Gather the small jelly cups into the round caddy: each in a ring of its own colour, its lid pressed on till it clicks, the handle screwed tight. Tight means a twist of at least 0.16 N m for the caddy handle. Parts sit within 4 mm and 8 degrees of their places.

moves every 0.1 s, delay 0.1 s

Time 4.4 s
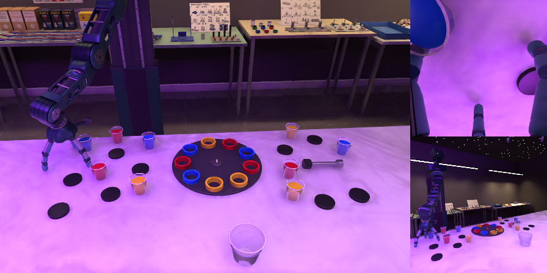C533 R381662466500600500513500401148t500416653i573542653m427542653e400583508

hold
R500497500e500498500
R500492500e500492500
R500489500e500488500
R500491500e500489500
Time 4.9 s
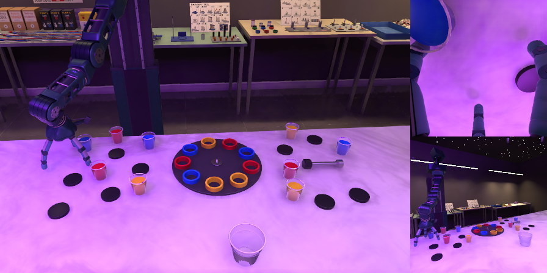C533 R381660466500600500513500401148t500416653i573542653m427542653e400581508

Re500495500
hold
hold
R500499500
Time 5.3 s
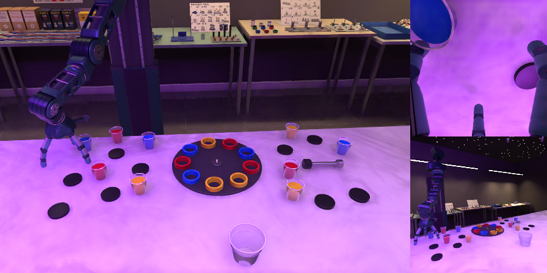C533 R381658466500600500513500401148t500416653i573542653m427542653e400579508

hold
R501499501501497500500t500504500i496498500m504498500
R502498500502488499500t500510500i492495500m508495500
R503496500503479498500t500512500i490494500m510494500
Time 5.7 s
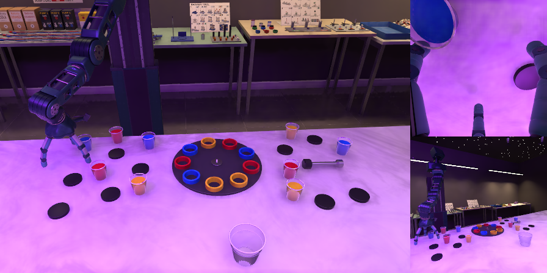C533 R381658466501600502521501402142t500421653i568539653m432539653e401579508

R505495502504471497500t500510500i491495500m509495500
R507494504504465498500t500506500i491495500m509495500
R510491507503461498500t500505500i491495500m509495500
R514488512501458498500t500505500i491495500m509495500
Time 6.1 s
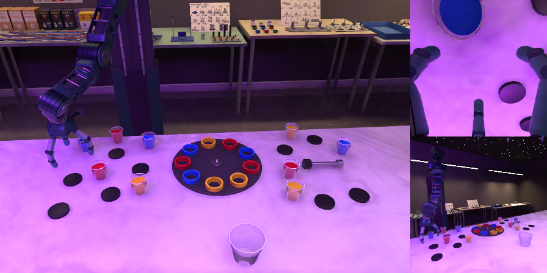C533 R383655467502600507559504419119t500431653i558534653m442534653e405583511

R517486516500457499500t500506500i491495500m509495500
R518486519499457499500t500507500i490495500m510494500
R519486521499458499500t500508500i490494500m510494500
R521485523498459499500t500508500i492495500m508495500
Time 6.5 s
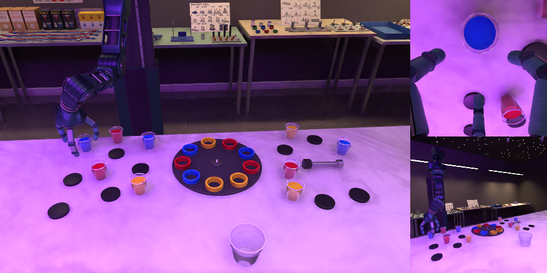C533 R390649474500600508595502470096t500439653i547527653m453527653e413599527

R522485524498459499500t500508500i496498500m504498500
R522486525498460498500t500508500i497498500m503499500
R522487525498463498500t500508500
R521488524498466498500t500505499i490494498m510494498
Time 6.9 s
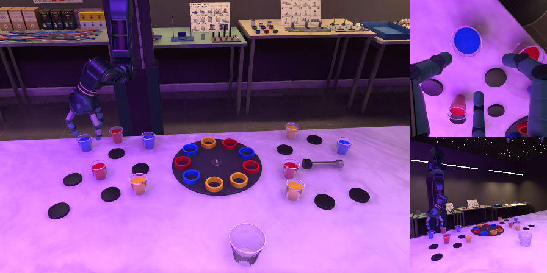C533 R399643484498600504596501529081t500449653i541524653m459524653e418608547

R520490523498469498500t500501500i499500500m501500500
R519491522499472498500t500501500
R517492520499476499500t500501500
R514493516499480499500m498501500
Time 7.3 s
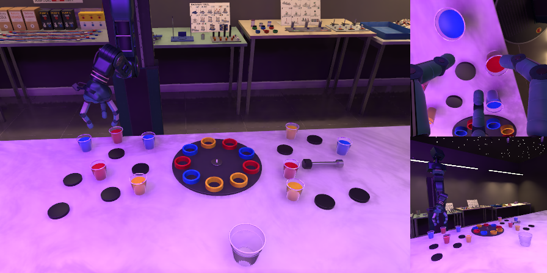C533 R408638494499600501573500568075t500453653i539522653m461522653e419612562

R511494513500485499500
R507496509500490499500
R503499504500495499500
R501500501
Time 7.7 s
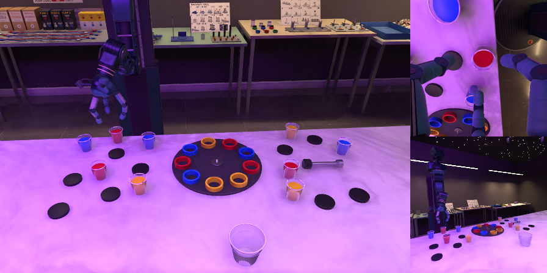C533 R412636499500600499558501582076t500453652i539523653m460523653e419613570

hold
hold
B503500500
B512500500
B524500501
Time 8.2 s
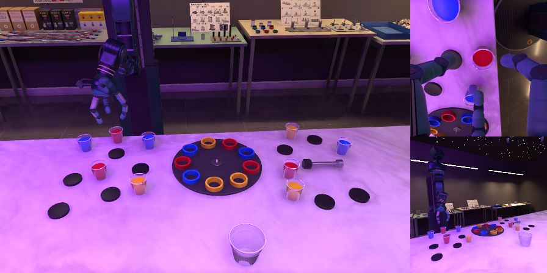C533 R412636499500600499558500582076t500453652i539523653m460523653e419613568

B528500501
B520500500
hold
hold
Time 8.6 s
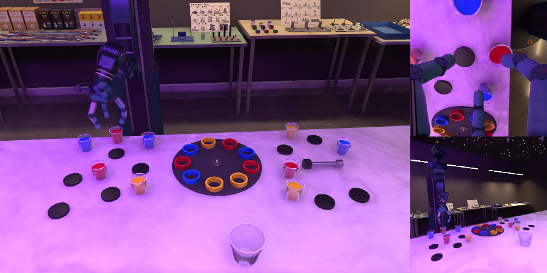C533 R414637488500600500558500582076t500453652i539523653m460523653e420613560

hold
hold
hold
hold
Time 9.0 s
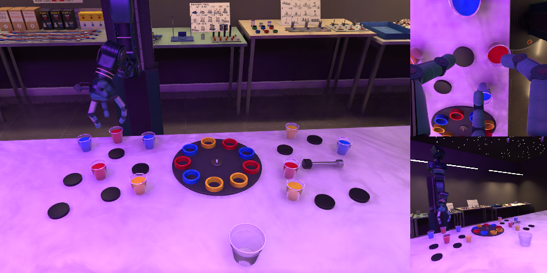C533 R413636491500600499558501582076t500453652i539523653m460523653e420613560

hold
hold
hold
R500499507500503500500
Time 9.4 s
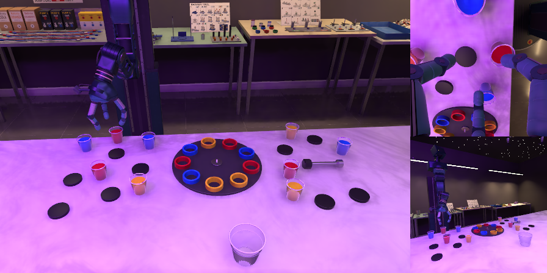C533 R414636489500600500558500582076t500453652i539523653m460523653e420613560

R501500510500507500500
R501500513500511500500
R501500517500513500500
R501500520500514500500
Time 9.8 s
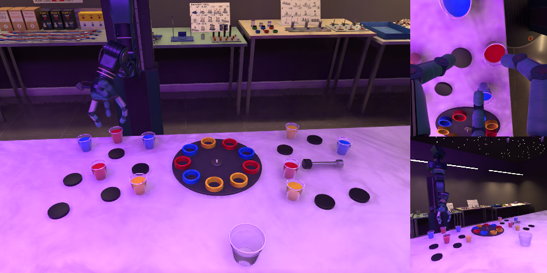C533 R414636493500600500565500576076t500453652i539523653m460523653e420613563

R501500520500513500500
R501500516500511500500
R501500510500507500500
R501500504501503500500
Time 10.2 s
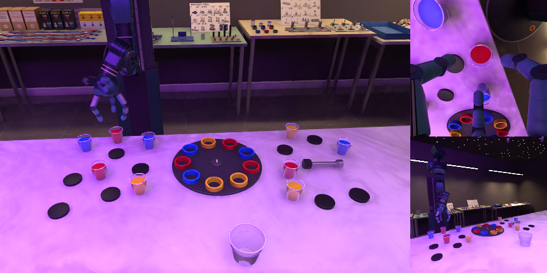C533 R414636501500600499579501561076t500453652i539523653m460523653e419612569

R500500501501501500500
R500500500
R500500500
R500501500
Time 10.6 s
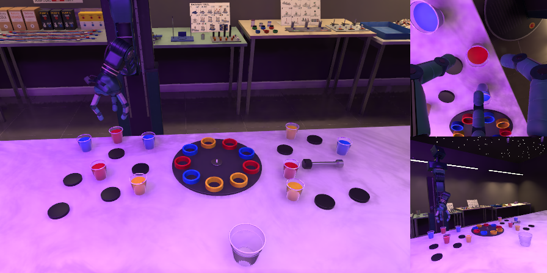C533 R414636502500600499580500560076t500453652i539523653m460523653e419612569

R500504500e500504500
R500509500e500510500
R500511500e500512499
R500507500e500508499
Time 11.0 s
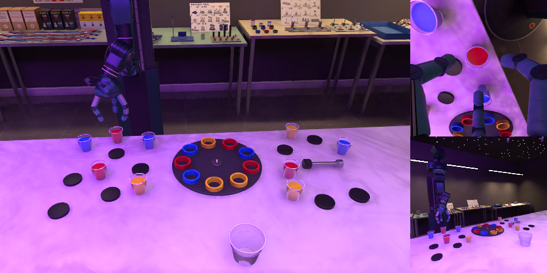C533 R414638502500600500580500560076t500453652i539523653m460523653e419614569

hold
hold
R500509498t500501500i499499500m501499500
R500519497t500505500i495497500m504497500
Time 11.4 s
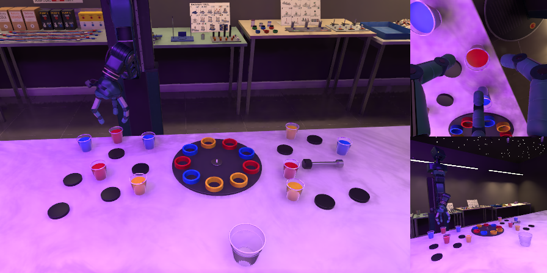C533 R414640502500600500580500560076t500453652i539523653m460523653e419616568

R500526498
R501529499t500505500i495497500m505497500
R500526500t500505500i495497500m505497500
R500519500t500505500i495497500m505497500
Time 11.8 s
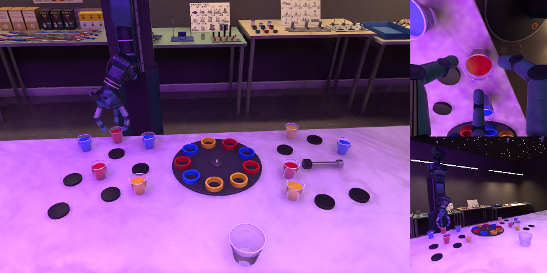C533 R414650501500600500580500560066t500458652i535520653m464521653e419616572

R500511500t500505500i495497500m505497500
Rt500505500i495497500m505497500
Rt500505500i495497500m505497500
Rt500505500i495497500m505497500
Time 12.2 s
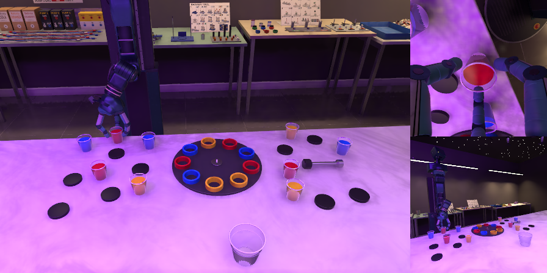C533 R414656501500600500580500560053t500465652i529517653m470517653e418616574

Rt500505500i495497500m505497500
R500500500t500501500i498499500m501499500
Rt500504498i493496497m506496497
R500500500t500509497i488493495m511493495
Rt500512496i485491493m515491494
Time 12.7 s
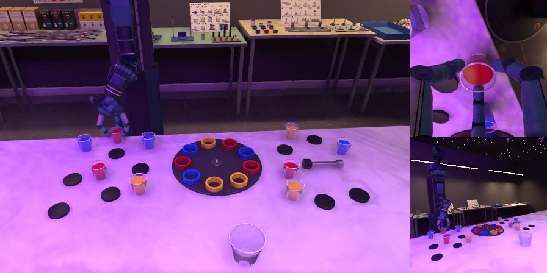C533 R414656501500600500580500560045t500468652i526515653m474515653e418616575

R500499500
R500491500
R500481500m513492495
R502469500500499500500
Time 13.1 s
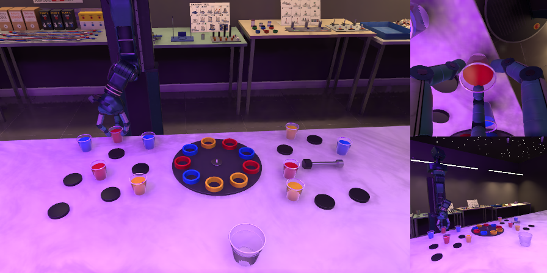C533 R414653501500600499580500560043t500469652i525515653m475515652e419616573

R506462499501497500500
R517464498501491500500
R528471497500485500500
R535483497500483500500
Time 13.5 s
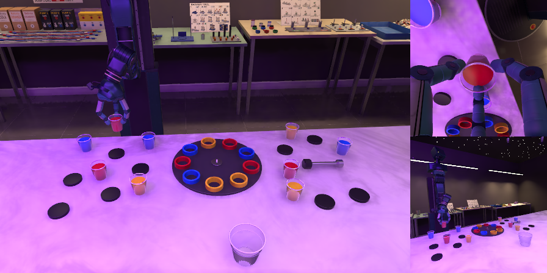C533 R419638501500600500574500567043t500469652i525515653m474515652e420616566

R538493497501482500500
R539498496501481499500
R539500496500481499500
R541500496500482499500
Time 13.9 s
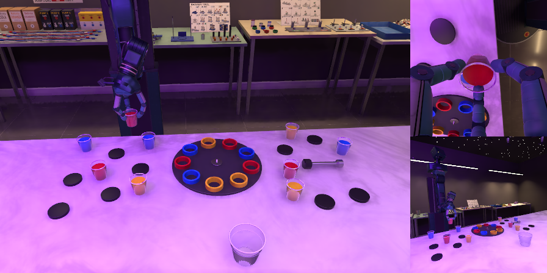C533 R436635499500600500553500585043t500469652i525515653m474515652e422616561

R542500495500482499500
R545500495500482499500
R548500495500482499500
R551499495500482499500
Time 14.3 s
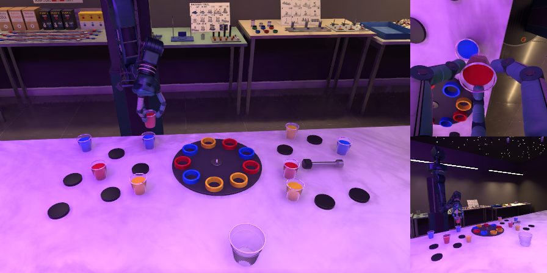C533 R452635497500600500532500595043t500469652i525515653m474515652e425616557

R553499495500482499500
R554500495500483499500
R554500494500484500500
R554499494500486500500
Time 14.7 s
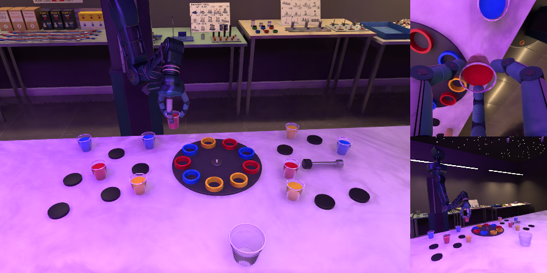C533 R478635495500600500503500600043t500469652i525515653m474515652e439613548

R554499494500487499500
R553500495500487498500
R553500495500488499500
R553500494500490499500
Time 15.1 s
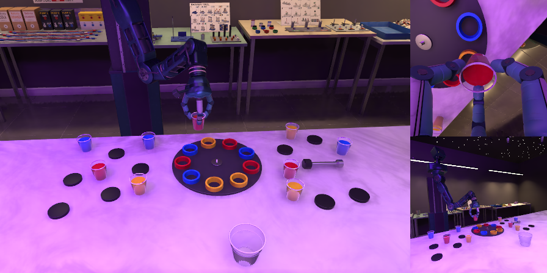C533 R501635492499600500482500598043t500469652i525515653m474515652e452607542

R553501494500490499500
R546509495499492499500
R536517496499494499500
R520520497
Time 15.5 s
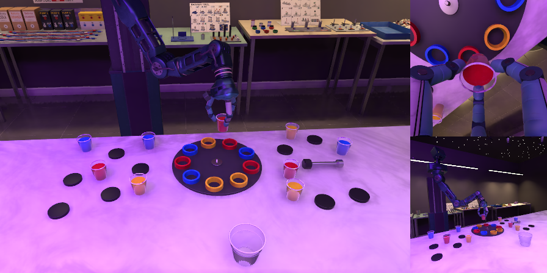C533 R520637491499600500470500596043t500469652i525515653m474515652e462601539

R507518498500499498500
R500512499
hold
hold
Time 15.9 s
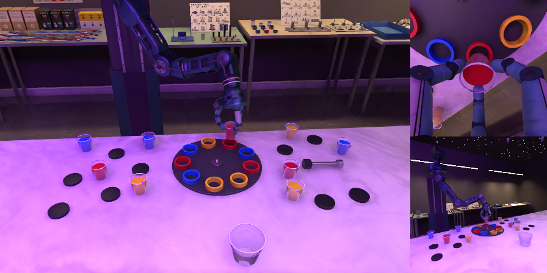C533 R526644490500600500467500594043t500469652i525515653m474515652e464600539

hold
R499506500
R498512501
R498517501
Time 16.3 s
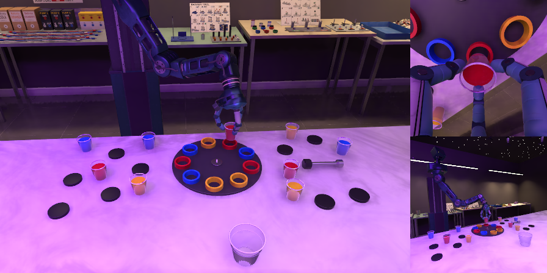C533 R526646490500600500467500595043t500469652i525515653m474515652e463601539

R499517501
R500514500
R500510500
R500505500
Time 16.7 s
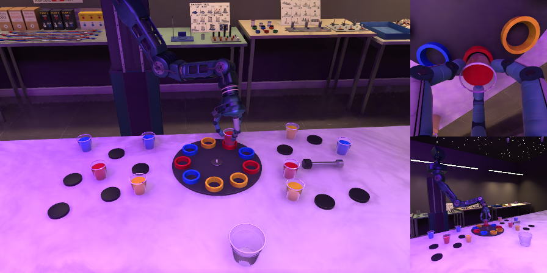C533 R525652490501600500467500595043t500469652i525515653m474515652e462601539

hold
hold
R500500500t500508497i489493495m510494496
R500501500t500503499i496498499m503498499
Rt500499500i501500500m499500500
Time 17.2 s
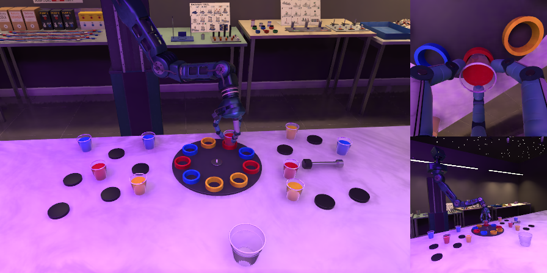C533 R525654490501600500467500595044t500469652i526515652m474515652e462601540

R499499500t500499500
R499498500t500498500i501501500m499501500
R500496500t500498500i502501500m498501500
R500488500t500494500i506504500m495503500
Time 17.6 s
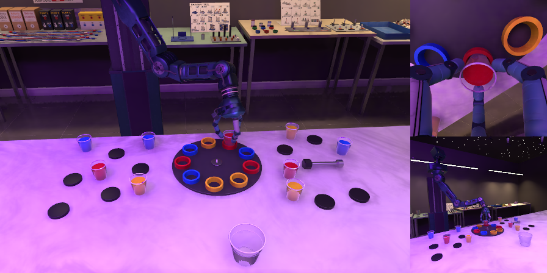C533 R525653490501600500468500595049t500466652i528516653m472516652e462602540

R498479498t500489500i510506500m490506500
R490472492500503501500t500489500i511506500m489506500
R480470484500506501500
R470479475500508500500
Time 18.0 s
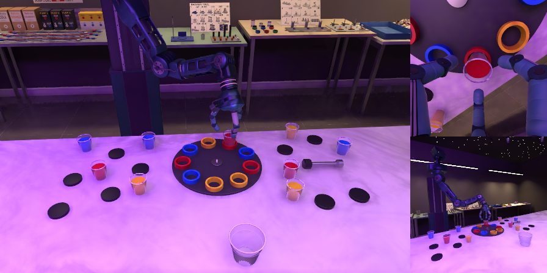C533 R522644488500600500470500596071t500456652i537522653m463522653e462601539

R462491469500511500500
R458498467500512501500
R458500466500512500500
R458500466500512500500
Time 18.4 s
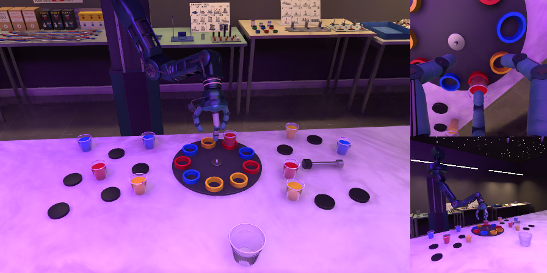C533 R506640475500600500486500599075t500454652i540523653m460523652e457602534

R459500466500513501500
R459500466500513501500
R459500466500512500500
R458499466500512500500
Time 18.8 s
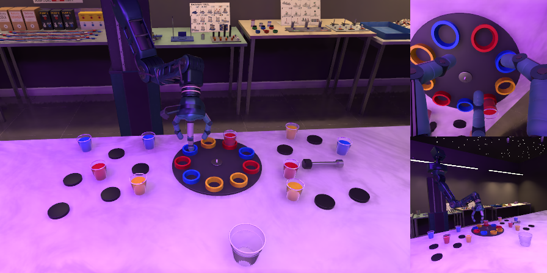C533 R486640458501600500507500600075t500454652i540523653m460523652e449602526

R458499467499512501500
R459500467499512501500
R459500467500511500500
R459499466500511500500
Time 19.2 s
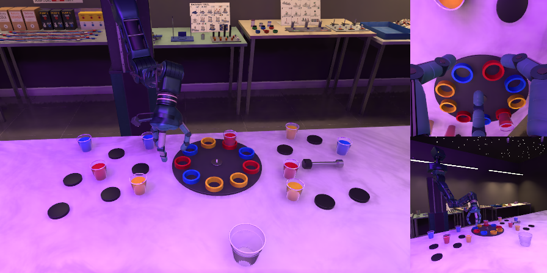C533 R468639444500600500525500597075t500454652i540523653m460523652e443599517

R459500466499511500500
R462503469499510501500
R468507474499508501500
R479511484500505500500
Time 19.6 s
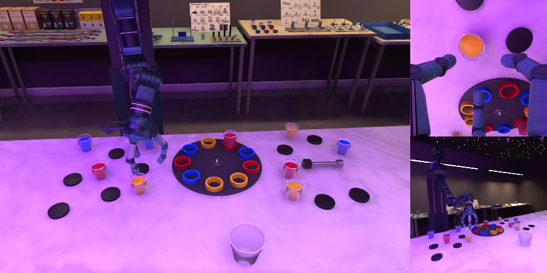C533 R453640432500600500537500593075t500454652i540523653m460523652e439595510

R490514493
R497509497499501500500
hold
hold
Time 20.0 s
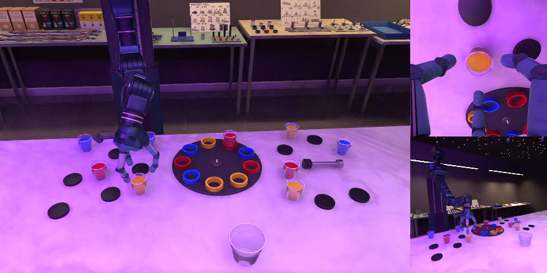C533 R449645428500600500541500591075t500454652i540523653m460523652e437593507

hold
R500507500t500503500i497498500m502499500
R501514500t500505500i495497500m504498500
R501518501
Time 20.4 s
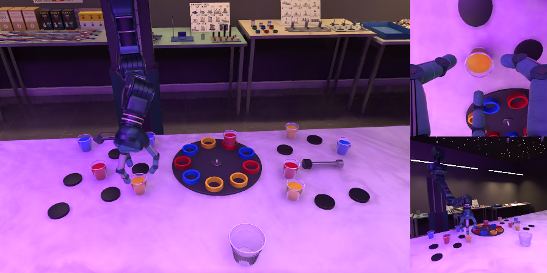C533 R449648428500600500541500591071t500457652i538522653m462522652e437593508

R501519500t500505500i495497499m504497500
R500517500t500505500i495497499m504497500
R500513500t500505500i495497500m504497500
R500508500t500505500i496498500m504497500
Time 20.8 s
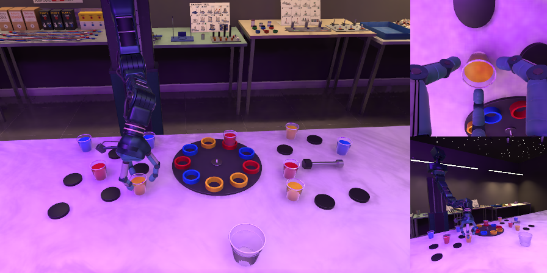C533 R449655428500600500540500591059t500463652i532518652m467519653e437593508

Rt500505500i496498500m504497500
Rt500505500i496498500m504497500
R500499500t500505500i496498500m504497500
Rt500505500i496498500m504497500
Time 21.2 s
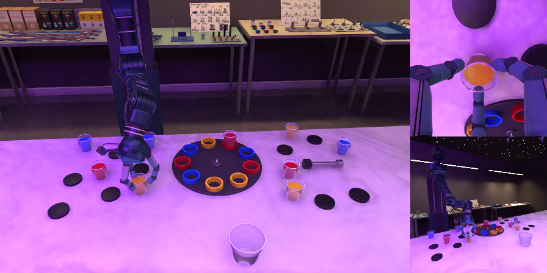C533 R449656428500600500541500591049t500468652i528516652m471517653e437593507

Rt500499500i499500500m504497500
Rt500502499i497498499m503498499
Rt500507498i492495497m508496497
Rt500512496i486492495m512493495
Rt500512496i485491494m513492494
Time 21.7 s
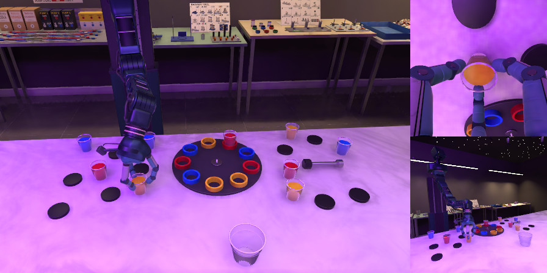C533 R449656428500600500541500591044t500470652i526515652m474515652e437593508

R500492500i486492494
R501484502
R507477509500498500500
R515475517500496500500i487492495
